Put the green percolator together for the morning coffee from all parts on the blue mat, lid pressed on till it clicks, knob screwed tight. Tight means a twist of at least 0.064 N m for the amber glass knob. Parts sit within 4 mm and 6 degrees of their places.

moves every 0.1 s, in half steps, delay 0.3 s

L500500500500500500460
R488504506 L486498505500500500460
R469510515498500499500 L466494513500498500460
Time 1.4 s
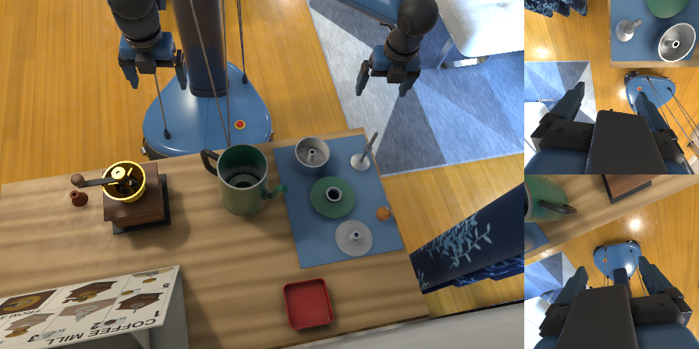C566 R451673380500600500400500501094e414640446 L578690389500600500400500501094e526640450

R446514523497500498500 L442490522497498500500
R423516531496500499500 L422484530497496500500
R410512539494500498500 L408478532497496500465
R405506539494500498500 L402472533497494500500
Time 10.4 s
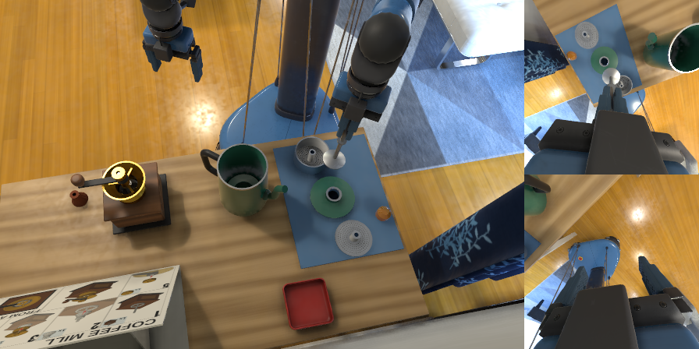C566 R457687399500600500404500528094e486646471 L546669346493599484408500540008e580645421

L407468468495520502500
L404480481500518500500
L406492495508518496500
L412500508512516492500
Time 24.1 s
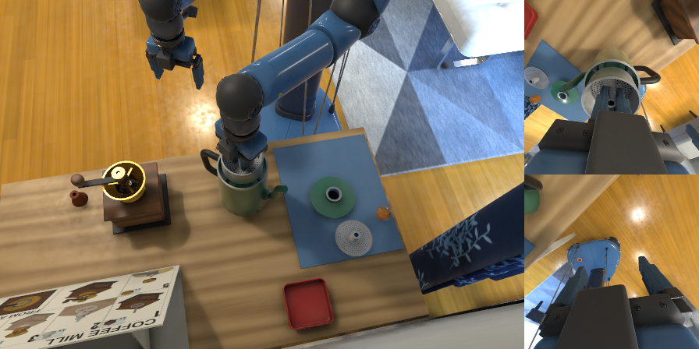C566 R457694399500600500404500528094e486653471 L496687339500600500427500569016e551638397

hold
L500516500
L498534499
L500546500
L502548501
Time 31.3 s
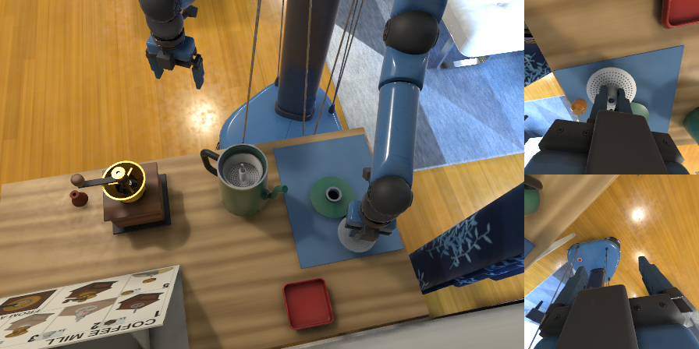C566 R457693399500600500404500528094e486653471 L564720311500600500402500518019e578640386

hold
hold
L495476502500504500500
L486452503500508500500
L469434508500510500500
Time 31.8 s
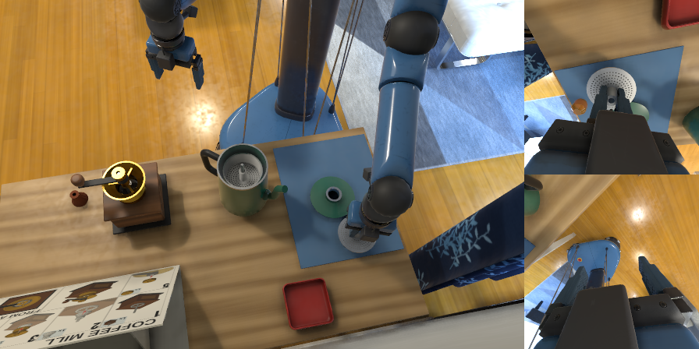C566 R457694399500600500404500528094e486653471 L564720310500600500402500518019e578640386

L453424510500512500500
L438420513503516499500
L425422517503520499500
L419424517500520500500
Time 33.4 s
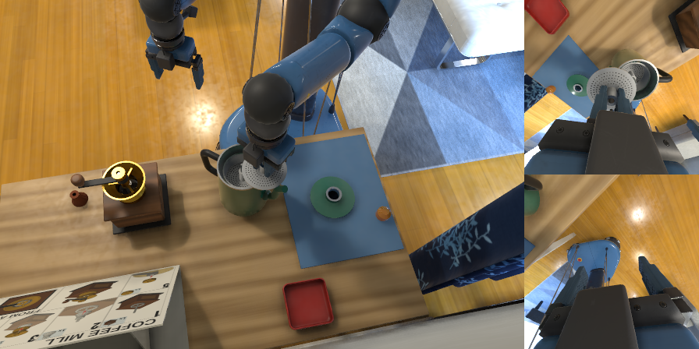C566 R457694399500600500404500528094e486653471 L506676333501600500422501563019e554637393

L490526509
L499514504500502500500
hold
hold
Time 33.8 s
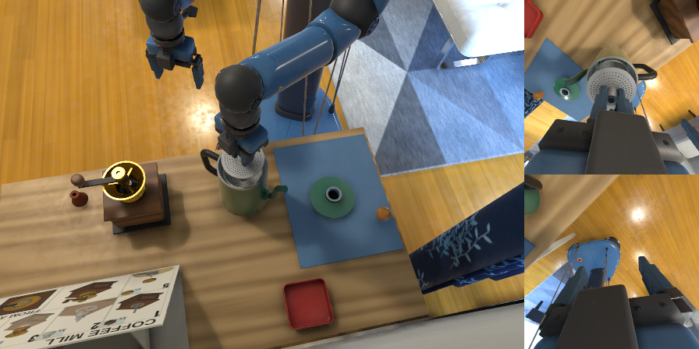C566 R457694399500600500404500528094e486653471 L496683340501600500427500568019e551638397

hold
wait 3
L499508497
L500516496
L501516496
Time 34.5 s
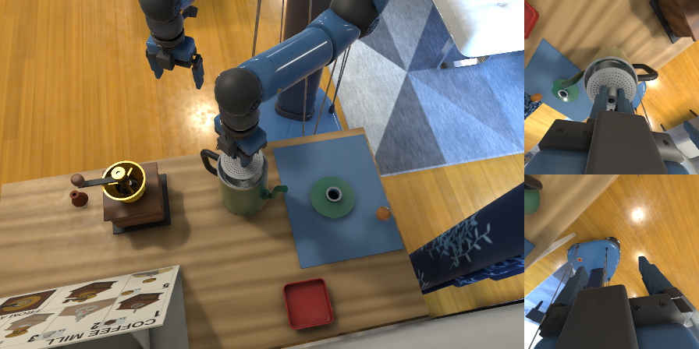C566 R457694399500600500404500528094e486653471 L496684340501600500428500569019e551638397

L501516498499500502500
L500516500
L500514500
hold
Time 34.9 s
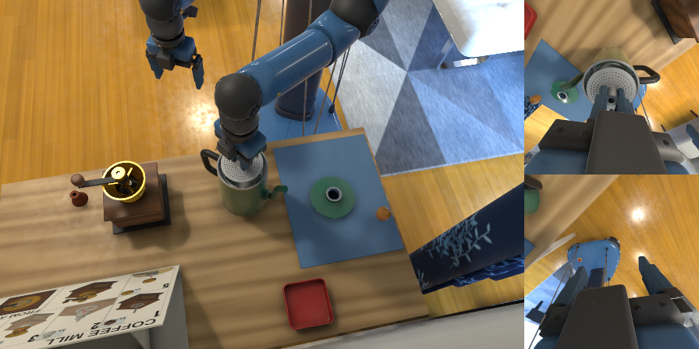C566 R457694399500600500404500528094e486653471 L496687340501600500428500569019e551638397

hold
hold
L502512501
L502524501
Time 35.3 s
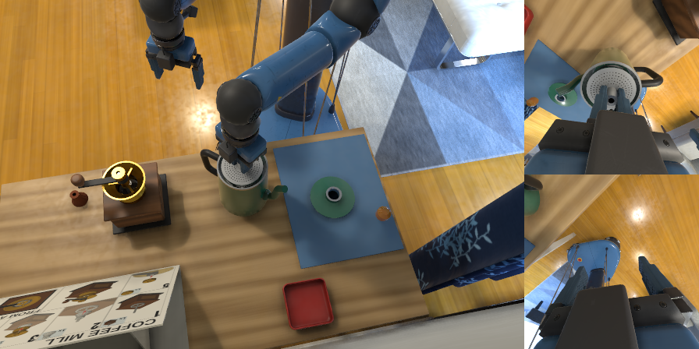C566 R457694399500600500404500528094e486653471 L496690339500600500428500569019e551638397

L500522500
L500514500500500500518
L500508500
hold
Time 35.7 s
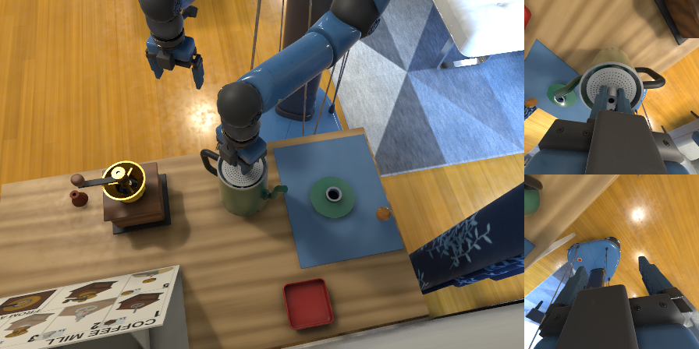C566 R457694399500600500404500528094e486653471 L496693340500600500428500569019e551638397

hold
hold
hold
hold
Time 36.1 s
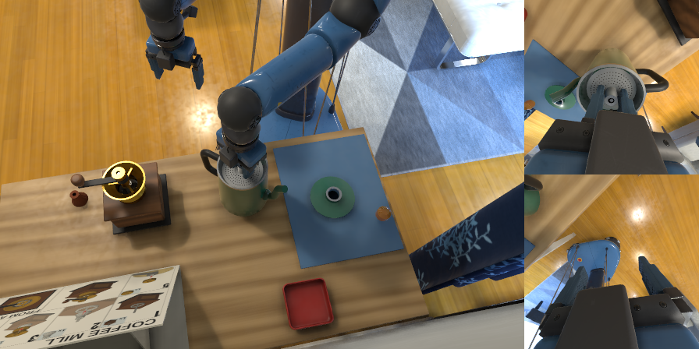C566 R457694399500600500404500528094e486653471 L496695339500600500428500569036e551638397

hold
L500476500
L504454500500498500500
L522448500497494501500
L545454500497492503528
L573466498494488504500
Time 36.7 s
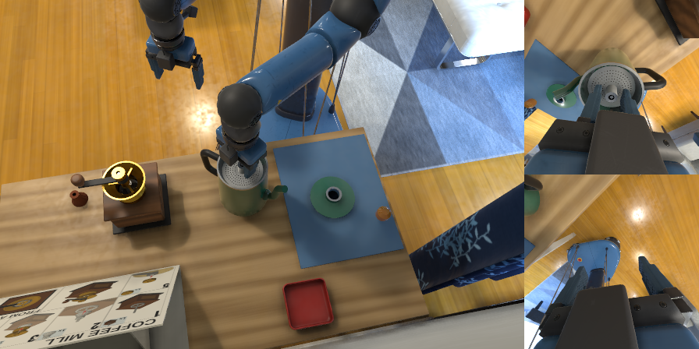C566 R457694399500600500404500528094e486653471 L496691339500600500428500569037e551638397

L596482495494484504500
L607506495494482504500
L607526495497482503500
L598546496500480500500
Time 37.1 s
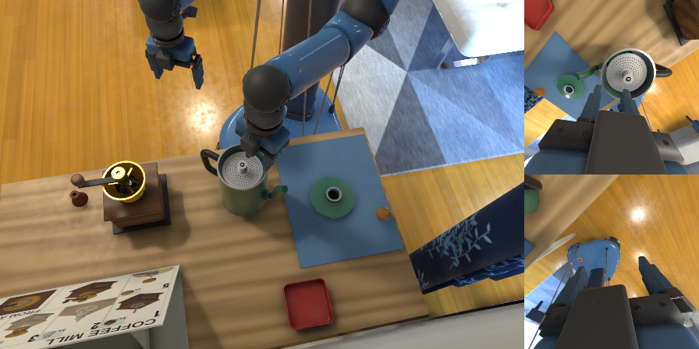C566 R457694399500600500404500528094e486653471 L508682339497600496422500563037e558642400

L589560497501480498500
L582570497503480497500
L576572496506482496500
L565572497506484496500
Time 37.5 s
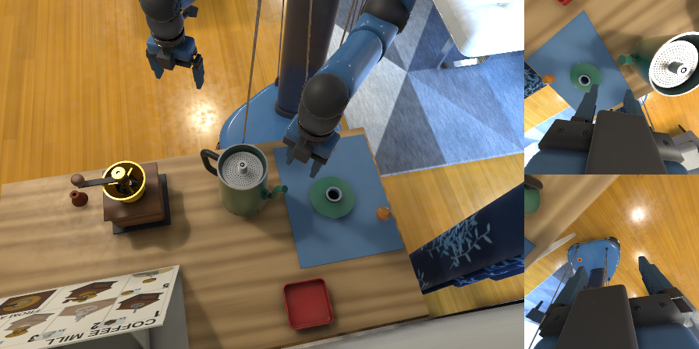C566 R457693399500600500404500528094e486653471 L531690338496600494414499551055e571648408

L553570496503486497500
L541564498503488497500
L529552498503492497500
L515538499503494499500
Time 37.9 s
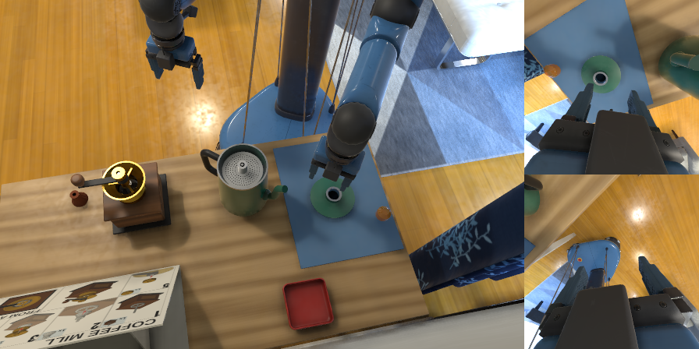C566 R457693399500600500404500528094e486653471 L547706337499600498408500539065e577650412

L506526500500496500500
L502514501
hold
L500498500
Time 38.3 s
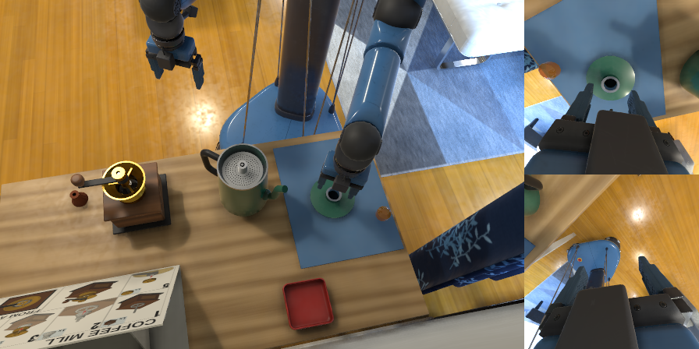C566 R457694399500600500404500528094e486653471 L552717336500600500406500533065e578650411

hold
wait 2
L500514500
L502530501
L501534503
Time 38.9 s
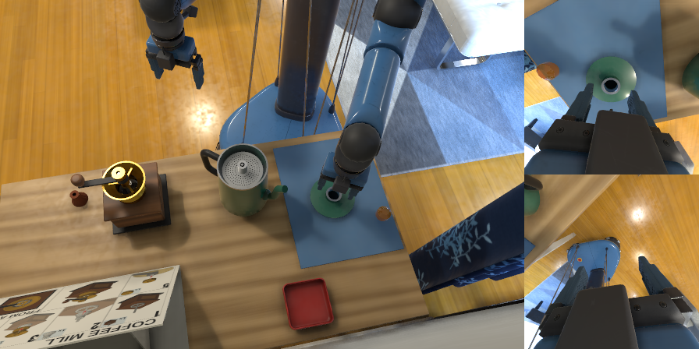C566 R457694399500600500404500528094e486653471 L552718336500600500406500533065e578650412

L501530503
L500522500
L500514500
L500506500
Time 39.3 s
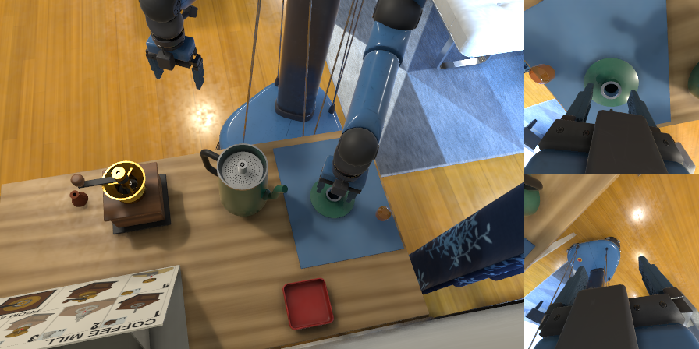C566 R457694399500600500404500528094e486653471 L553723337500600500406500533065e578650411

hold
L500500500500500500460
L500500500500500500460
L500498500500500500460
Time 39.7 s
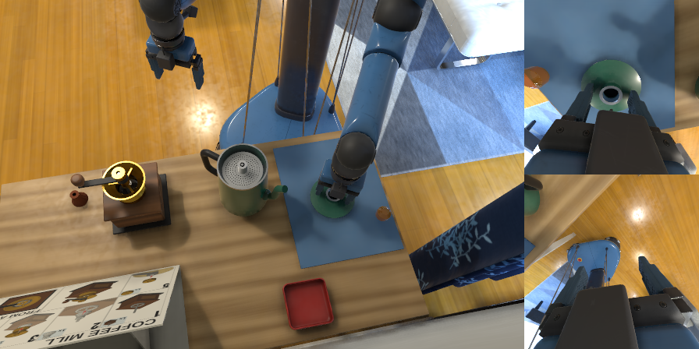C566 R457694399500600500404500528094e486653471 L553727337500600500406500533065e578650410

L500498500500500500460
L500500500500500500460
L500500500500500500490
L500498500500500500490
L500492500500500500490
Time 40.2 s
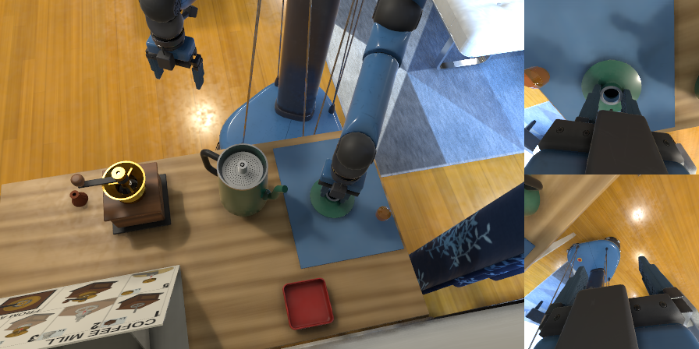C566 R457694399500600500404500528094e486653471 L553726337500600500406500533040e578650410

L500482500
L500470500
L502464501
L502468501
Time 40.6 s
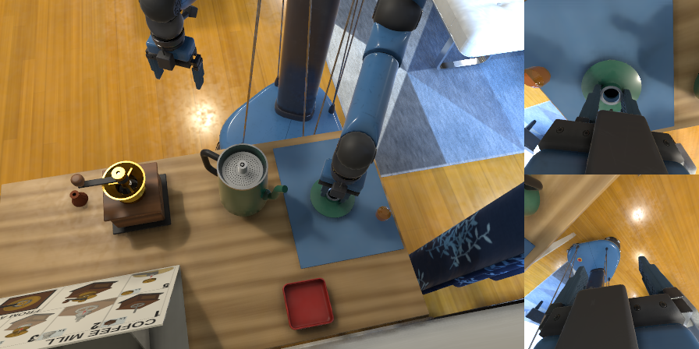C566 R457694399500600500404500528094e486653471 L553725336500600500406500533039e578650410

L500478500
L500488500
hold
hold
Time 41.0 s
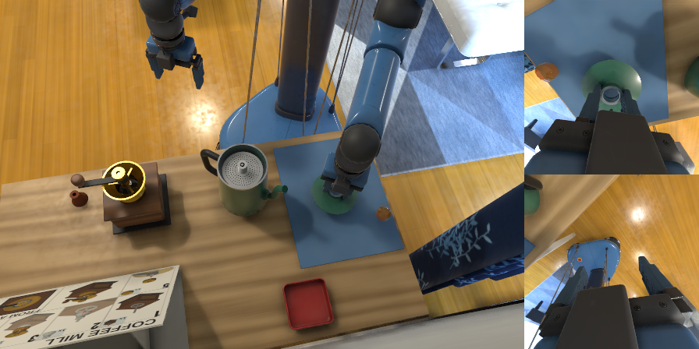C566 R457693399500600500404500528094e486653471 L553718336500600500406500533039e579650412

hold
L500480500500502500500
L498456499500506500500
L494436498500508500500
L488422498500512500500
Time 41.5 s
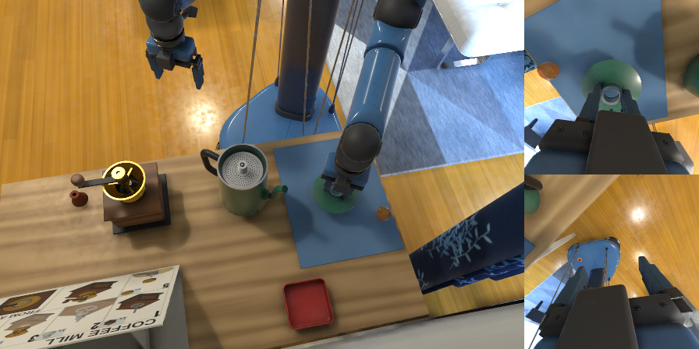C566 R457694399500600500404500528094e486653471 L553718336500600500406500533039e579650412

L477412493497514501500
L464410487497516501500
L452412480497518501500
L440418478497518501500
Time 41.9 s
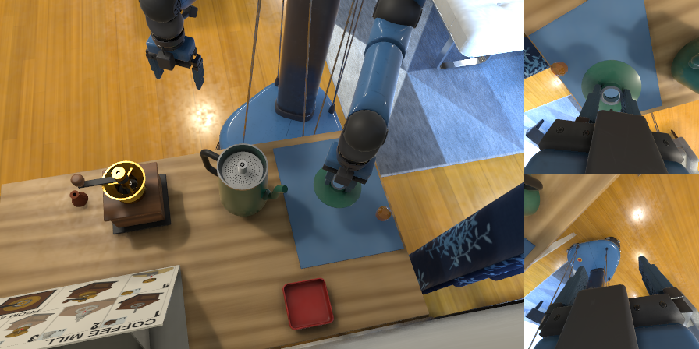C566 R457694399500600500404500528094e486653471 L551704336500600499408500539039e578650412

L429436480497518501500
L420452481500518500500
L412472484503516499500
L406488488503516499500
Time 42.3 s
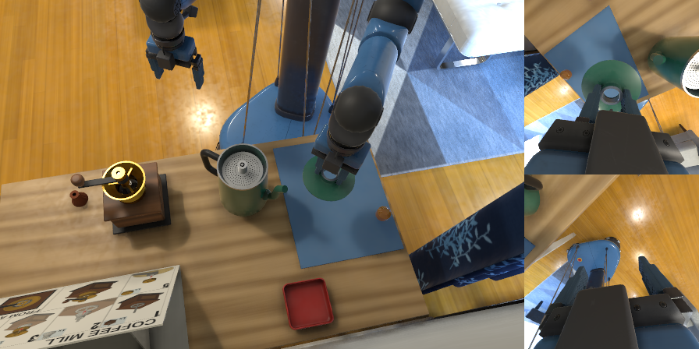C566 R457693399500600500404500528094e486653471 L541685332499600497414501551039e573648404

L410502496503516499500
L420508502503512499500
L434510510502510501500
L448510513502508501500
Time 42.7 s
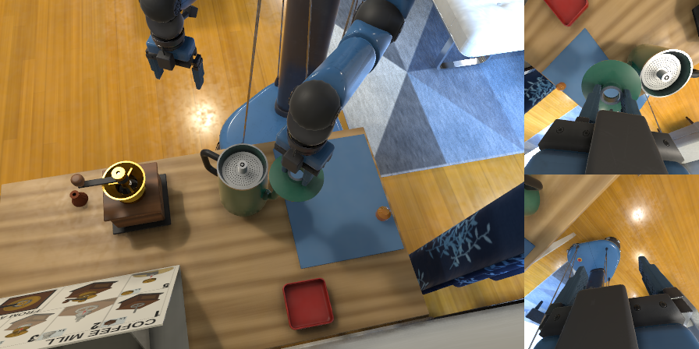C566 R457694399500600500404500528094e486653471 L522678329500600498421501562039e562642395

L465508513500504500500
L479506509500502500500
L492502505
hold
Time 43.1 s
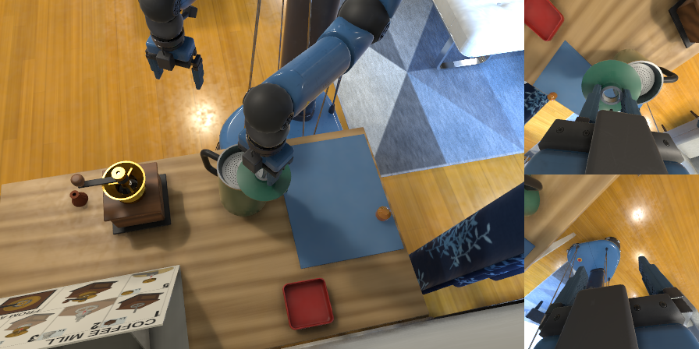C566 R457694399500600500404500528094e486653471 L506681330500600500427500568039e554637392

hold
hold
hold
hold
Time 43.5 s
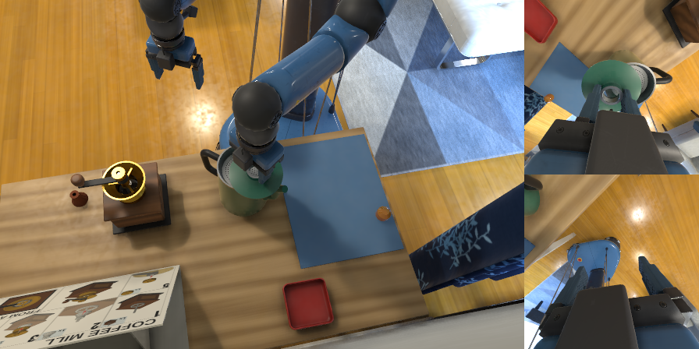C566 R457694399500600500404500528094e486653471 L504682332500600500427500569039e553637393

hold
L488500510
L475502523
L472504530
L474508531
L480512525
L488514515
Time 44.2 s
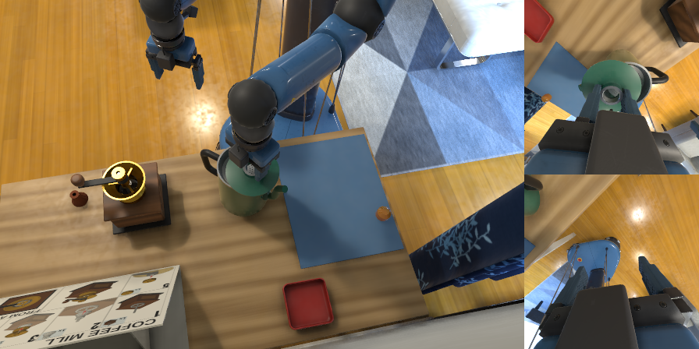C566 R457694399500600500404500528094e486653471 L501682334501600500427500569039e552637394

L493514506
L499514502499502502500
L500516500
L500518500500500500500
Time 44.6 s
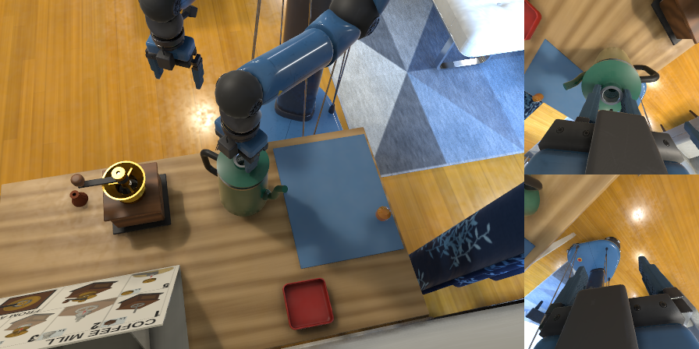C566 R457694399500600500404500528094e486653471 L496685339501600500427500569039e551637396

L500518500
L502526501
L500532500
L500536500
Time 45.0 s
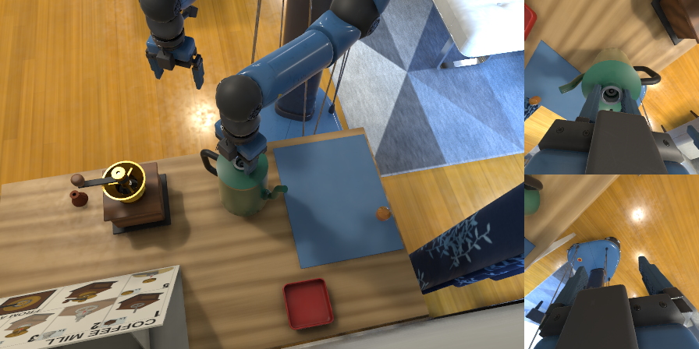C566 R457693399500600500404500528094e486653471 L496687339500600500428500569039e551638397

hold
hold
hold
hold
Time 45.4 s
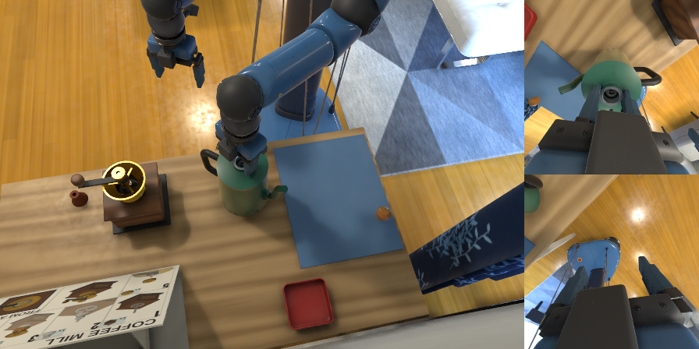C566 R457693400500600499404500528094e486653471 L496688339500600499428500569040e551637396

L502518501
L502508501
L501506503
L499504502501500498515
hold
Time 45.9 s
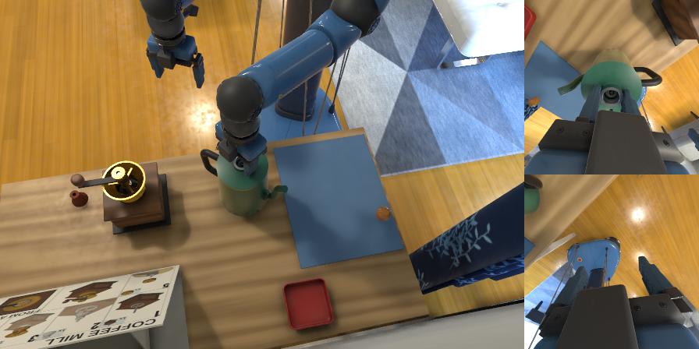C566 R457693399500600500404500528094e486653471 L496689339500600499428500569039e551638397

hold
hold
hold
hold
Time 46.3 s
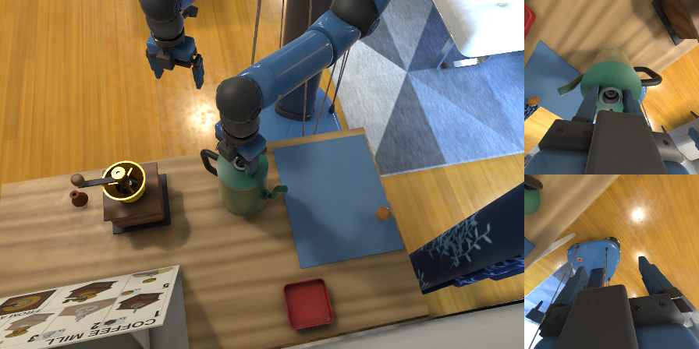C566 R457693399500600500404500528094e485653471 L496689339500600500428500569053e551638397

hold
L503482499502496501500
L510462497502492501506
L529452492499484502500
L552458487500476500500
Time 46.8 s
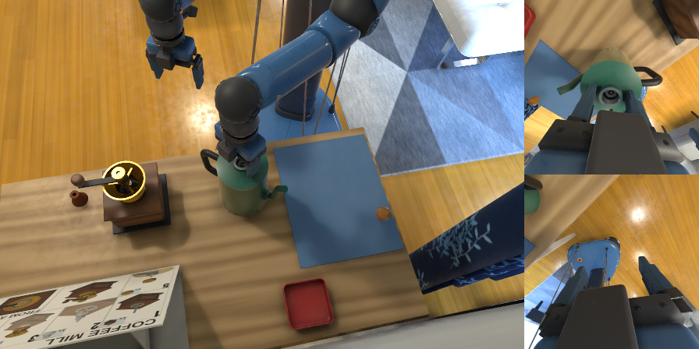C566 R457693399500600500404500528094e486653471 L496689339501600500428501569054e551638397

L571472486500470500500
L585490485500466500500
L587504483501464498500
L583514484501464498500
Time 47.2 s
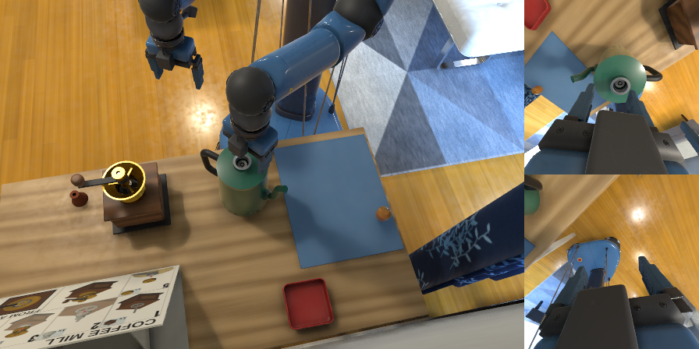C566 R457694399500600500404500528094e486653471 L502680338500600500420500560060e554639396

L580518487500464500500
L575520487500466500500
L574524491501466498500
L573528493501464498500
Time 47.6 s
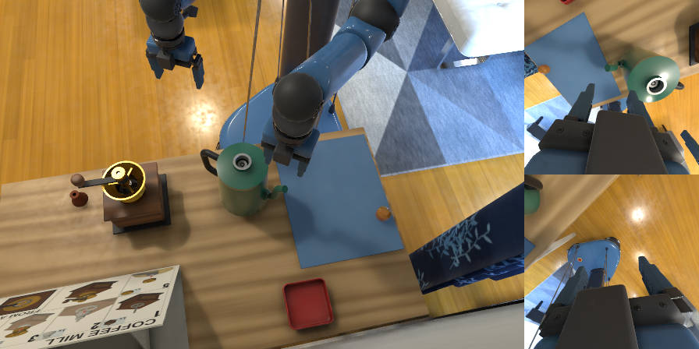C566 R457693399500600500404500528094e486653471 L521680334500600500407500536060e563643398

L572532491498464499500
L573536489498466499500
L572538491500466500500
L571538492500464500500
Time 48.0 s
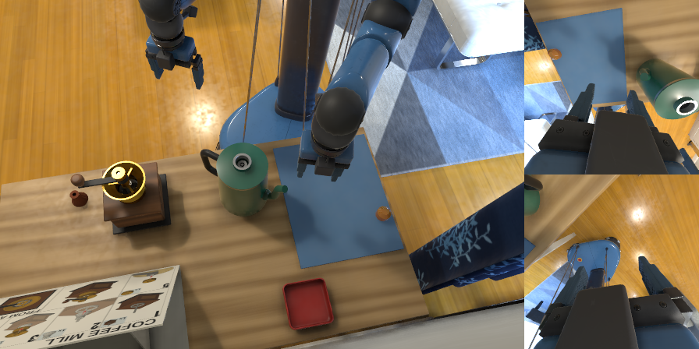C566 R457693399500600500404500528094e486653471 L538685332500600501400500509060e571646401

L571540492501464498500
L570540490501466498500
L572544491498466499500
L574548491498464499500
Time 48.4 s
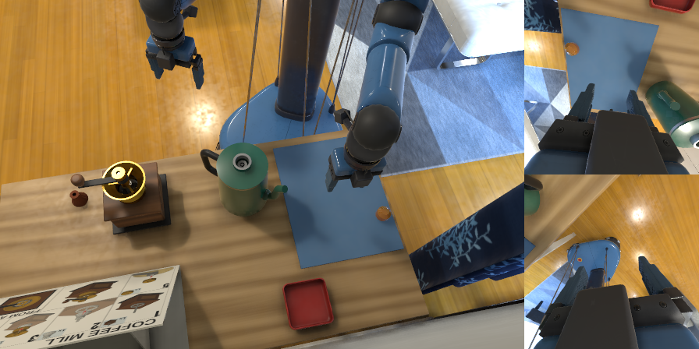C566 R457693399500600500404500528094e486653471 L554694329500600500402500482060e577648405

L569552492500466500500
L561552491500470500500
L545548493498476499500
L529542498498482499500
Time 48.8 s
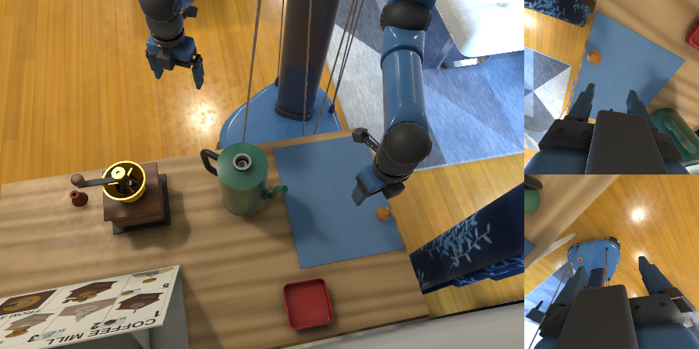C566 R457694399500600500404500528094e486653471 L570704327500600500410500456060e582649406

L517532500501486498500
L507522498501492498500
L503510499498496499500
hold
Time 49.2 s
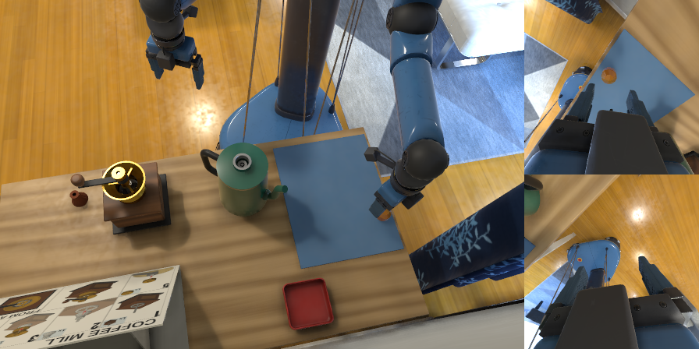C566 R457693399500600500404500528094e486653471 L581715326499600500421500439060e585649405

L499500502
L499500502
hold
hold
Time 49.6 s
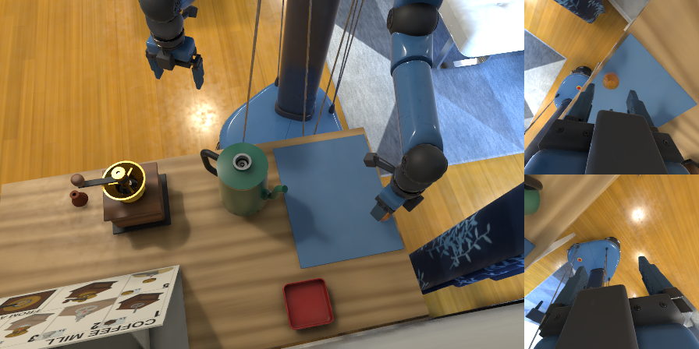C566 R457694399500600500404500528094e486653471 L582718326500600500423500436060e585649405

L506514496
L511530493
L510536495
L505532498
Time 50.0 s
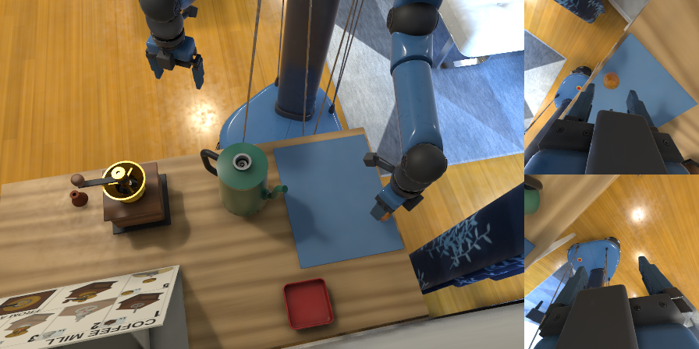C566 R457693399500600500404500528094e486653471 L582718326500600500423500436060e585649405

L501524496
L499518497
hold
L500502500
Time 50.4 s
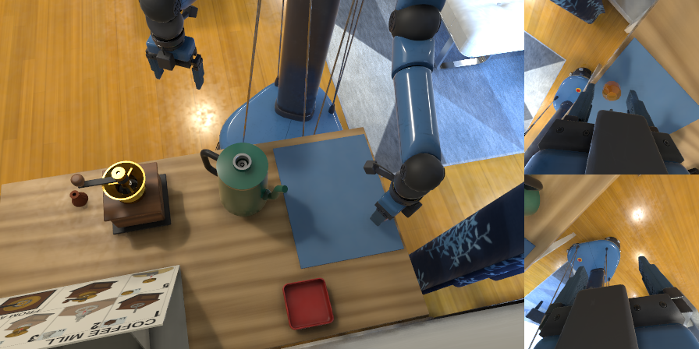C566 R457693399500600500404500528094e486653471 L583726325500600500423500436060e585648403

L500500500500500500460
L500500500500500500460
L500500500500500500460
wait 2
L500498500500500500460
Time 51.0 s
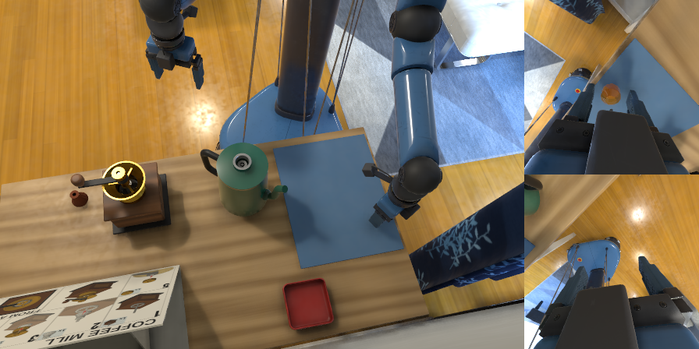C566 R457694399500600500404500528094e486653471 L583728324500600500423500436060e585648401

L500498500500500500465
hold
L500498500
L499492502
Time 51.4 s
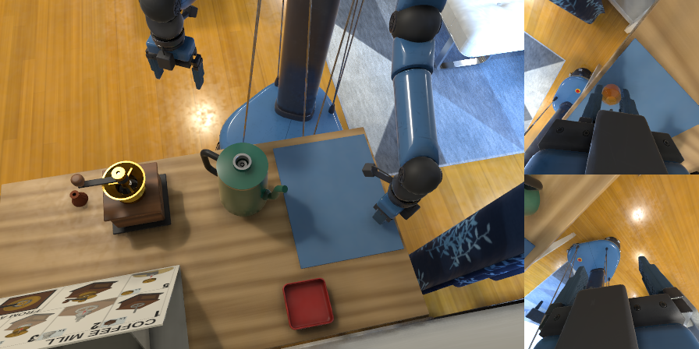C566 R457694399500600500404500528094e486653471 L583728324500600500423500436033e585648401

L501482503
L501470503
L500464500
L500468500
L500478500
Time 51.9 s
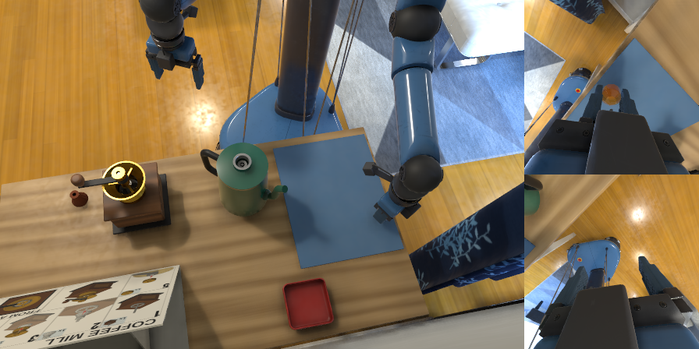C566 R457694399500600500404500528094e486653471 L583726324500600500423500436033e585648402

L500490500
L500496500
hold
hold
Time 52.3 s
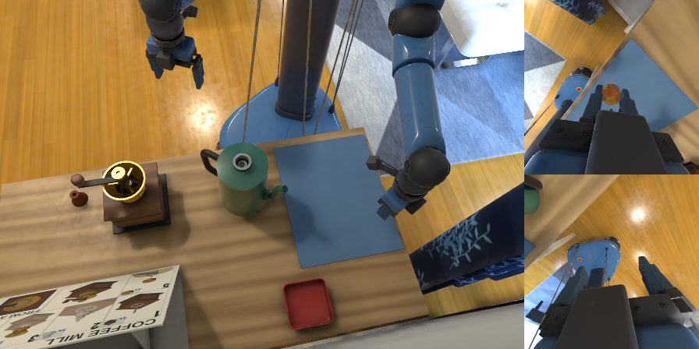C566 R457694399500600500404500528094e486653471 L583719325500600500423500436033e585648404

L493480502500494500500
L484458503500486500500
L468446505500478500500
L450444507500472500500
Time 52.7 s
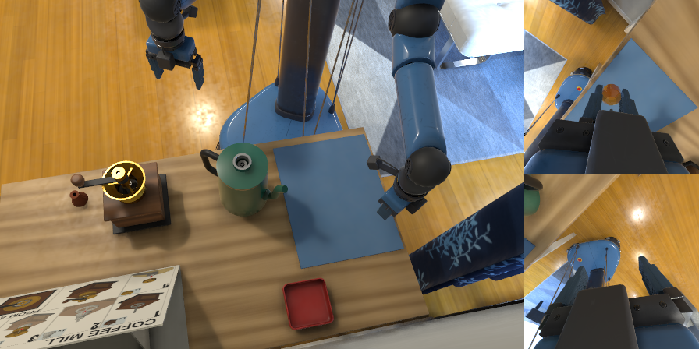C566 R457694399500600500404500528094e486653471 L583718325500600500424500435033e585648404

L434448505500470500500
L426452504499466502500
L424454504499466502500
L426458504499466502500
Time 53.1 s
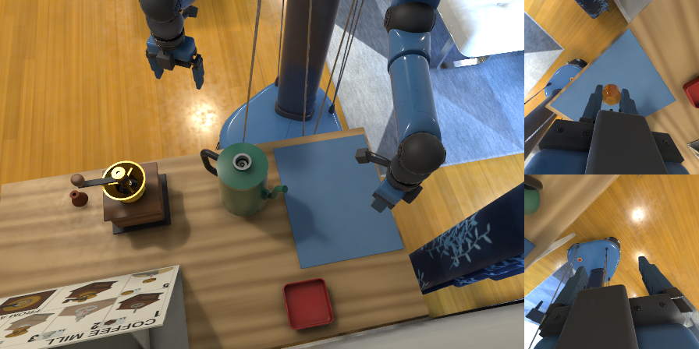C566 R457693399500600500404500528094e486653471 L575707326500600499437500422033e583649405

L428458503499466502500
L431458502499464502500
L432458505499464502500
L432460505499466504500
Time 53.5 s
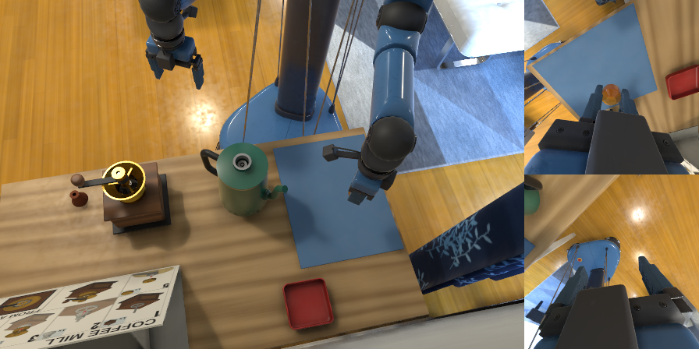C566 R457694399500600500404500528094e486653471 L558697327500600499459499409033e579648404

L433460503499466504500
L430462504499466504500
L430462506499466504500
L431464508499466502500
